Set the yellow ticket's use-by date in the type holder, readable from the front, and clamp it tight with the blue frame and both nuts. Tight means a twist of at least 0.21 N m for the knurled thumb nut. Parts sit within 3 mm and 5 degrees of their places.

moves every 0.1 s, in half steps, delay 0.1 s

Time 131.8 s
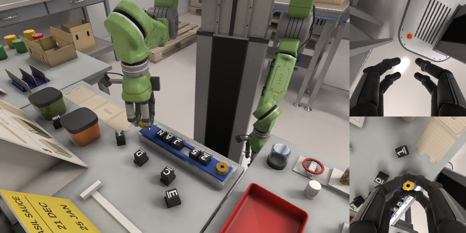C540 R475603370500600500494500600000t519496646i518507646m482506645r482495645e487562443 L574689404500600500506500600030t518523647i518477646m482477646r482523646e599570450

R509496512500414500500
R507496511500432500500
R503498505500466500500
hold
Rt499511495i500484493m500486494r500514493
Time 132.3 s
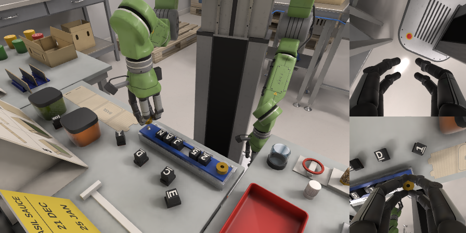C540 R477602372500600500442500582000t519496646i518507646m482506645r482495645e488564444 L574689404500600500506500600030t518523647i518477646m482477646r482523646e599570451

Rt499509496i500487494m500489495r500511495
R502504500 Le496490491
R502514501
R504520501m500488495
R502522501
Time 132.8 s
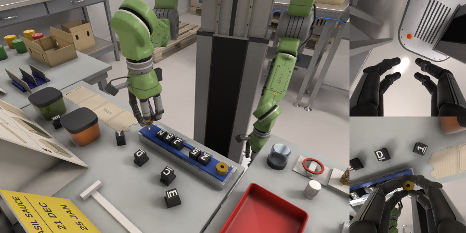C540 R477603372500600500443500582000t519495646i518507646m482507645r482495646e488564445 L574689404500600500506500600030t518523647i518477646m482477646r482523646e598569449

R500514500
R500512500
R500514502t500511495i500485493m500486494r500514493
Rt499512494i500483491m500484492r500516492
Rt499513493i500481490m500482491r500517491
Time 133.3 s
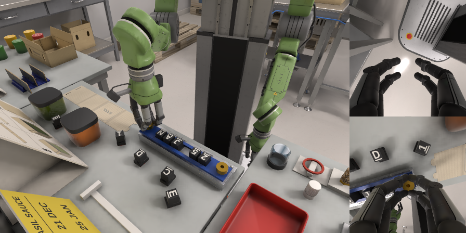C540 R477607372500600499443500582000t519496646i518507646m482507646r482495646e488566445 L574689404500600500506500600030t518523647i518477646m482477646r482523646e599569449

R502504501
hold
R502504501502524500500
R502504501502566500500
R502504501500596500500
R502504501500608500500
